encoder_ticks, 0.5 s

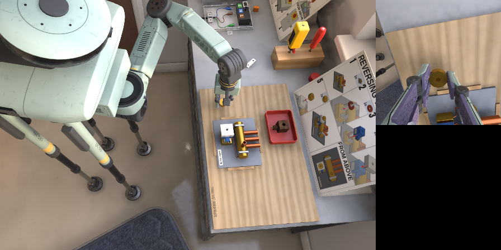R joints -86 103 68 127 65 99 39, 552 112 57, 0 0 -100, 100 8 0, 27. Torso joints 558. Base. Camera 510 -438 1053, -7 39 -92, 98 17 0
1069,3226,2818,3498,2793,3170,2497,27,558,0,0,2048

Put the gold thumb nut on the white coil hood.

1120,3305,2763,3440,2706,3185,2385,21,558,0,0,2048
